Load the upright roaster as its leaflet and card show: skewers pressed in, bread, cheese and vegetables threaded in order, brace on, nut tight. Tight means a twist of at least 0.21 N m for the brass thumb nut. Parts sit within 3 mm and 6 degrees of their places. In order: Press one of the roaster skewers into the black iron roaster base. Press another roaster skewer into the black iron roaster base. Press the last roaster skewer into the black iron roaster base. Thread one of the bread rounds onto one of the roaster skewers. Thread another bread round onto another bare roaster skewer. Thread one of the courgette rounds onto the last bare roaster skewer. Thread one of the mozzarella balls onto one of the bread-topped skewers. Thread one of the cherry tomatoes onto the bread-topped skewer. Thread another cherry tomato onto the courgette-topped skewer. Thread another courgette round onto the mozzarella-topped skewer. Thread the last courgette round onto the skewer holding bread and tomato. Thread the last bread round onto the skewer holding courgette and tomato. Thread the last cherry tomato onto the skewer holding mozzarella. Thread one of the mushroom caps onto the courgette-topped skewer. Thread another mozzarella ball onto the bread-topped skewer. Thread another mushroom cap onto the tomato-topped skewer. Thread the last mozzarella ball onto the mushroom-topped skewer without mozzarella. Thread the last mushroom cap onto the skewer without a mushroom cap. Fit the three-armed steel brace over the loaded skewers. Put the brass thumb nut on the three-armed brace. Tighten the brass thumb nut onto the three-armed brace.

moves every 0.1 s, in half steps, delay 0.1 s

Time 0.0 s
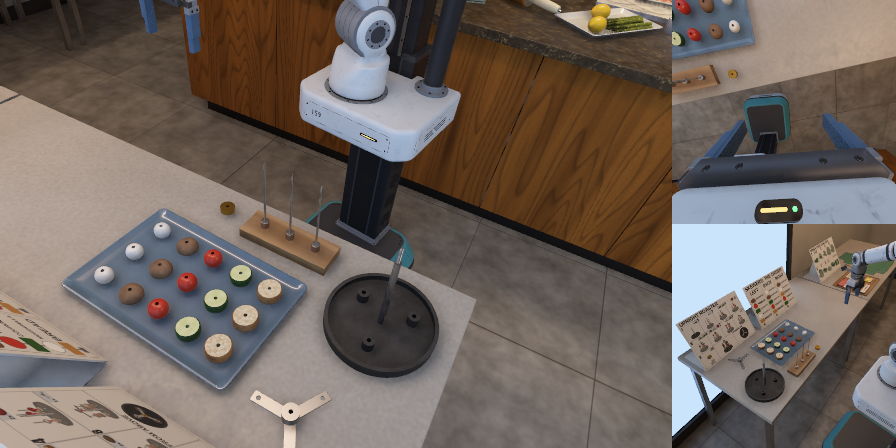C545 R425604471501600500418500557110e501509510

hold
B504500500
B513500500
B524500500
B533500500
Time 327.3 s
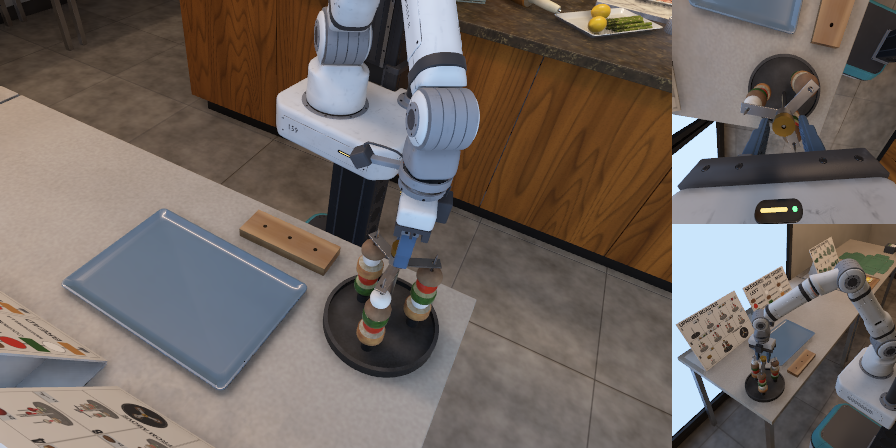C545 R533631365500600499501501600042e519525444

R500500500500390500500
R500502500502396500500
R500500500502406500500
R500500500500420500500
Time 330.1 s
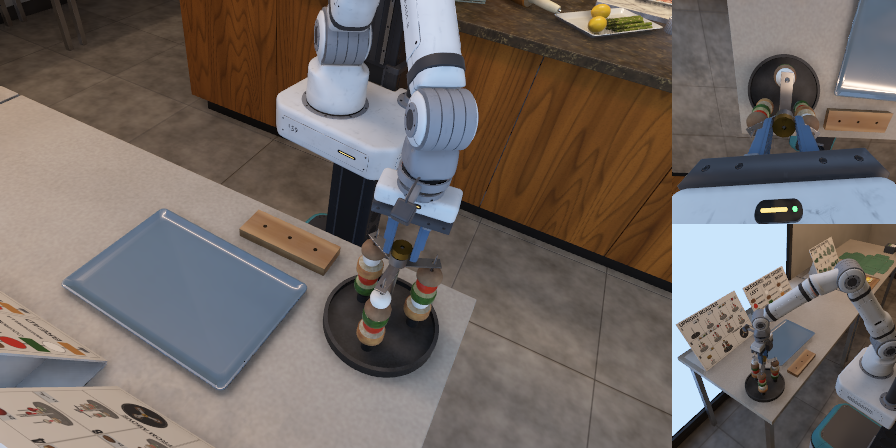C545 R532631365500600500406500535031e519525444

R500500500500534500500
R500500500500532500500
R500500500500522500500
R500498500500512500500
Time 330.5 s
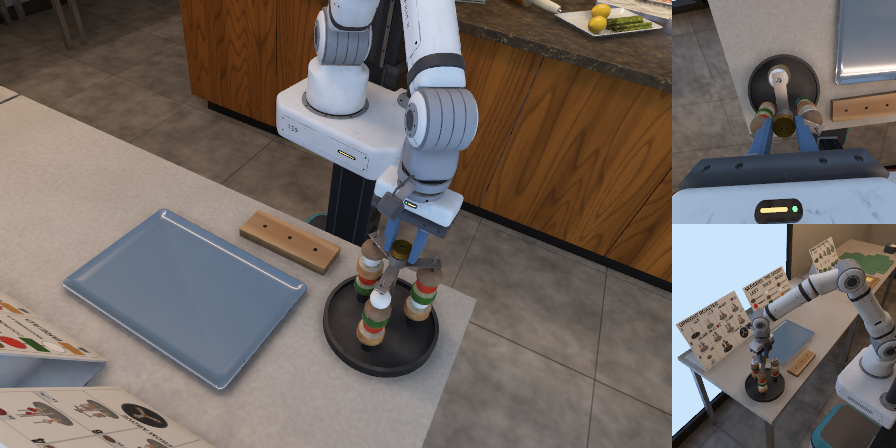C545 R532631365500600500415500553031e519525444

hold
hold
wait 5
R502498500500508500500
R502498500500514500500
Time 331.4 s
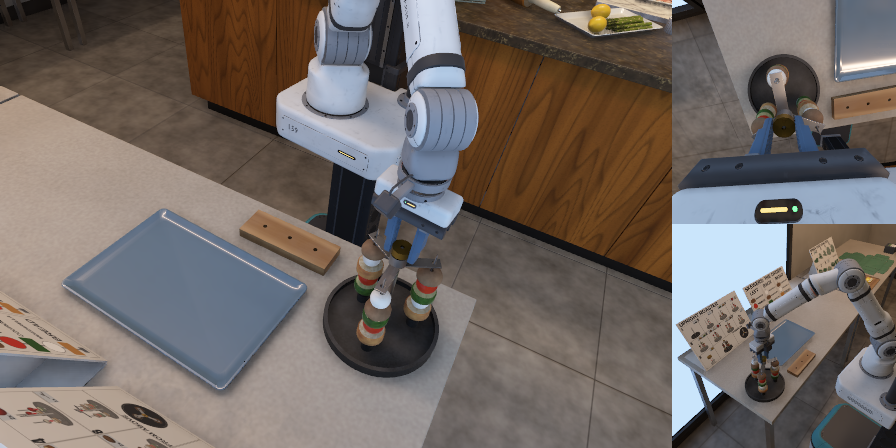C545 R532631365500600500417500556030e519525444

R502498500500512500500
hold
hold
R502498500500514500500
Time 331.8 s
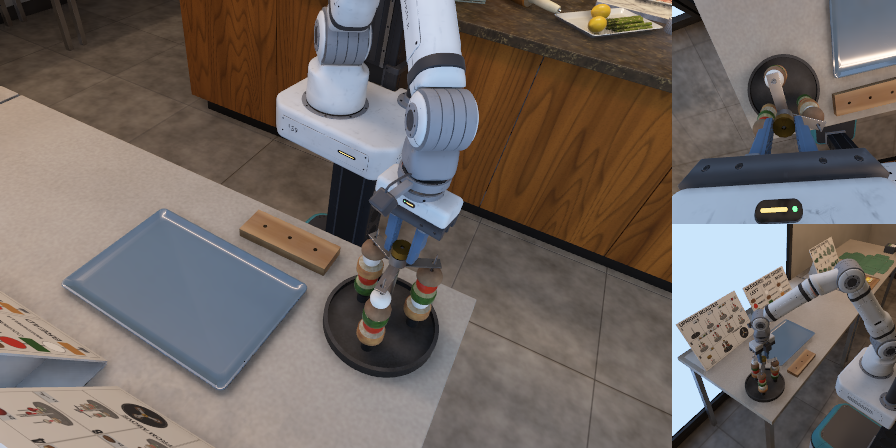C545 R532631365500600500421500562029e520525444

R502498498500528500500
R502498498500524500500
hold
hold
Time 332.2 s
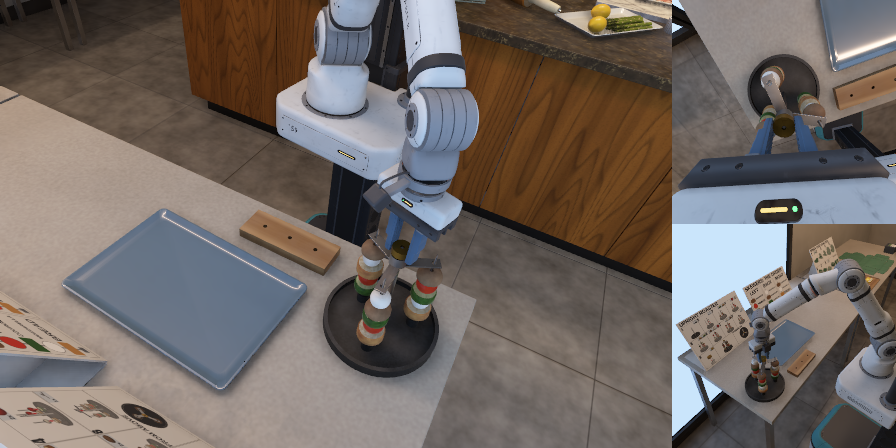C545 R532631365500600501430500571029e520525444

hold
hold
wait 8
R500498498500504500500
R500498498498508500500
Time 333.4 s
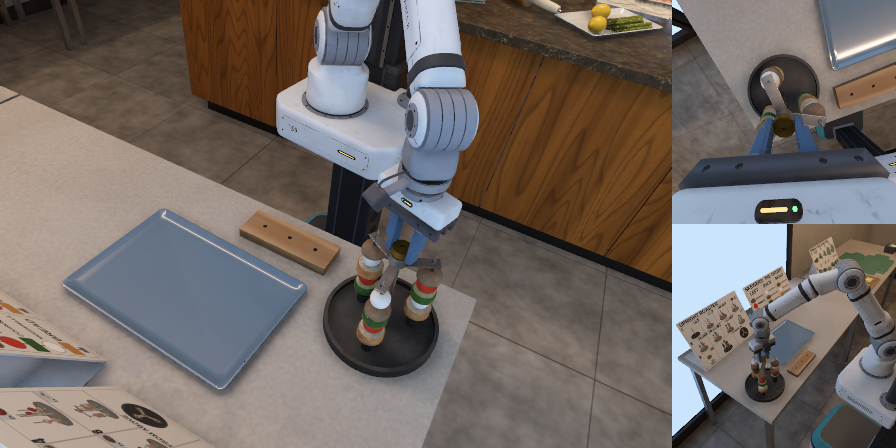C545 R532631365500600501430500572029e520525444

R500498498498512500500
R500498498500514500500
hold
hold
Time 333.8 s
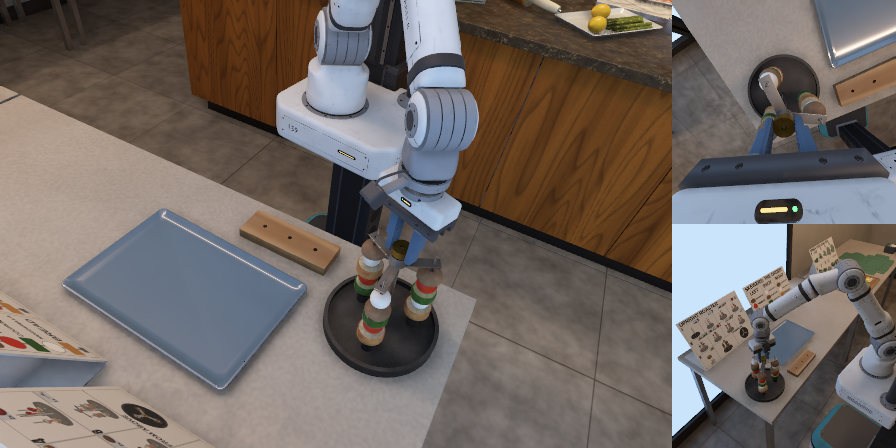C545 R532631365500600500435500576029e519525444

hold
hold
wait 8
R500498498500500500517
hold
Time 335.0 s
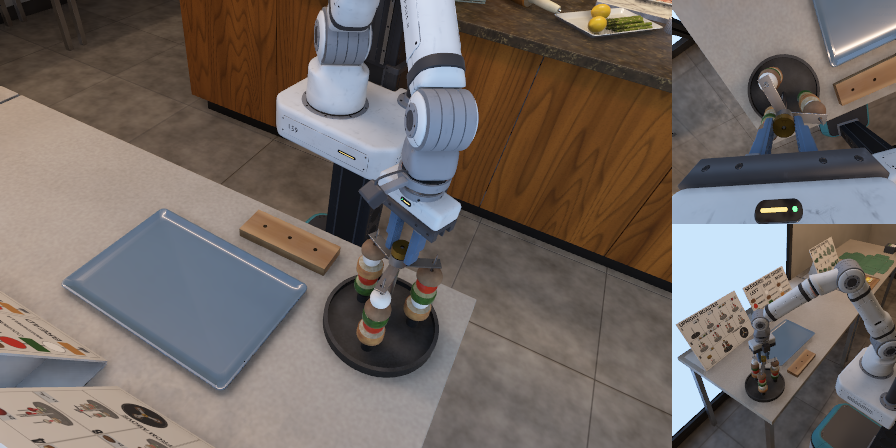C545 R532631365500600500436500576029e519525444

hold
hold
hold
R500494500
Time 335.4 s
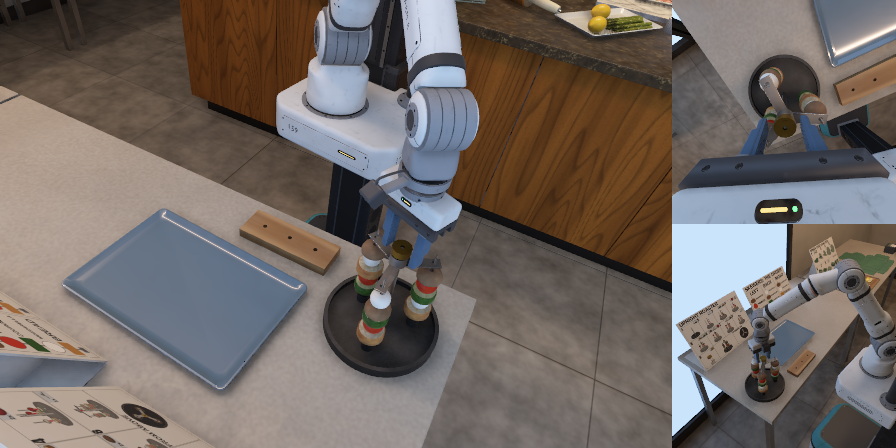C545 R532630365500600500436500576046e519525444

R500488500500500500540
R498476500500500500540
R498464502500500500540
R501452506500500500540
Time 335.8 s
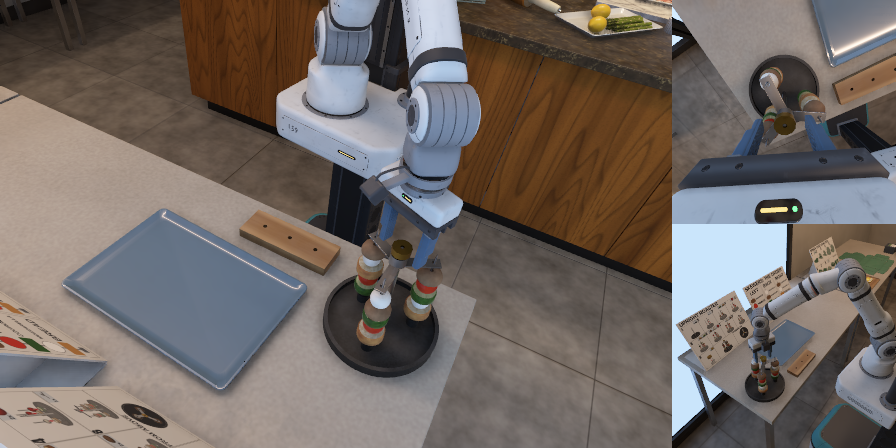C545 R532627365500600500436500576068e519524446

R506444513500500500537
R510444530
R512452548
R513462558
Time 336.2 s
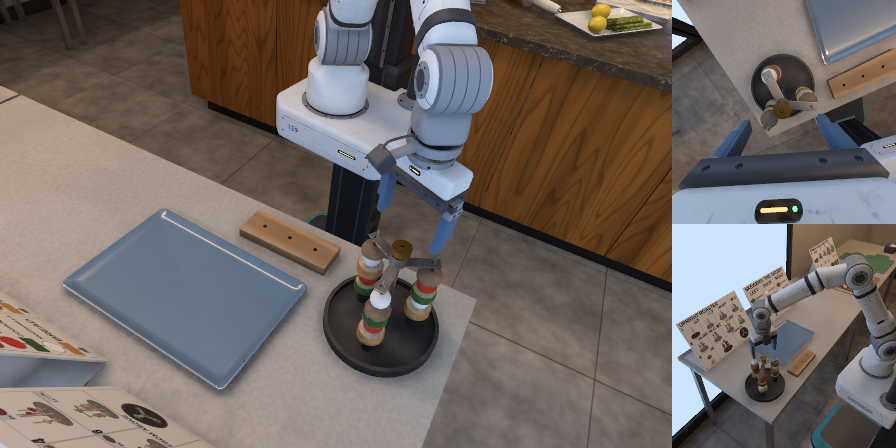C545 R534616369500600500436500576104e519519454

R513470560
R512478552
R509484543
R504490533
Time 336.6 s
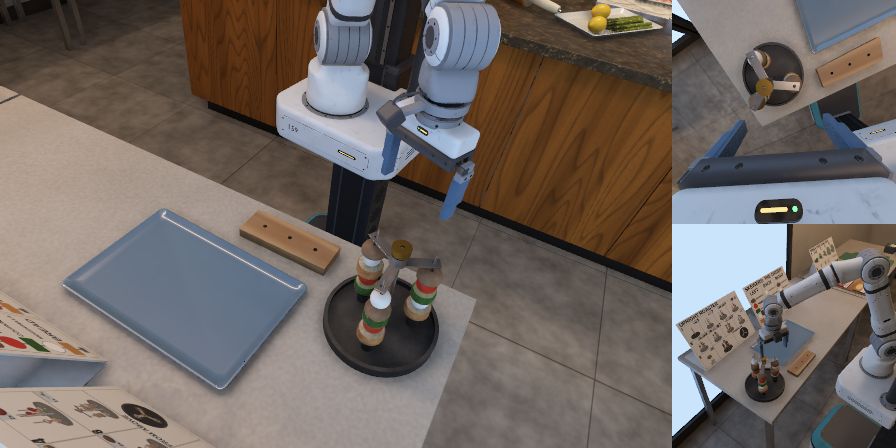C545 R536611381500600500435500576110e518514464

R503494523
R503496510
hold
hold
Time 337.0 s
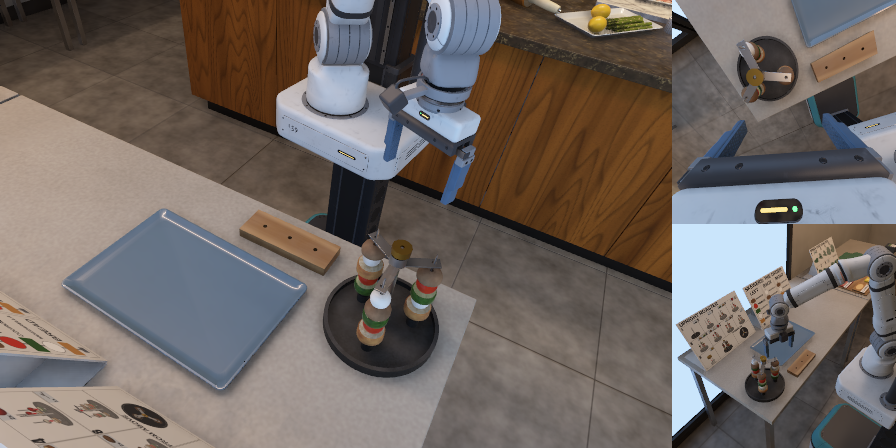C545 R536609384500600500436500576110e518513467

hold
R500500502
hold
hold
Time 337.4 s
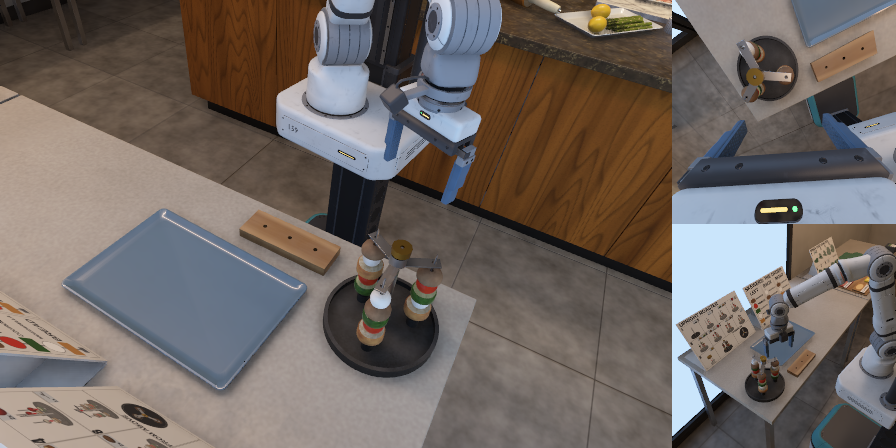C545 R536609385500600500436500576110e518513467

hold
hold
hold
hold
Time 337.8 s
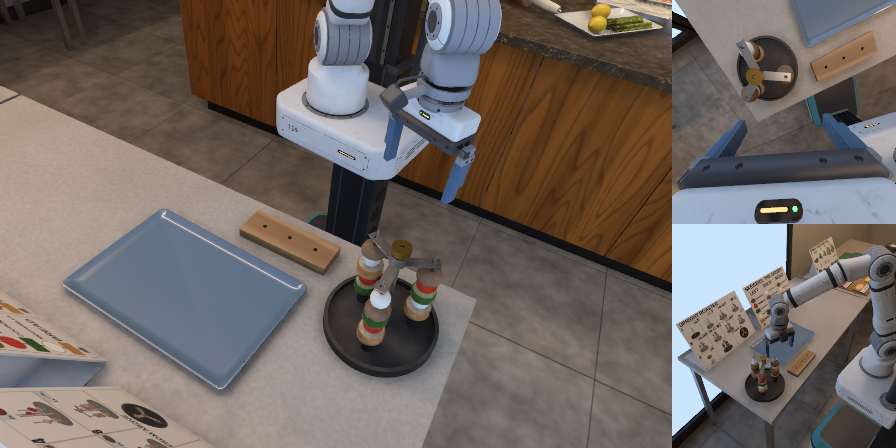C545 R536609385500600500436500576110e518513467

done
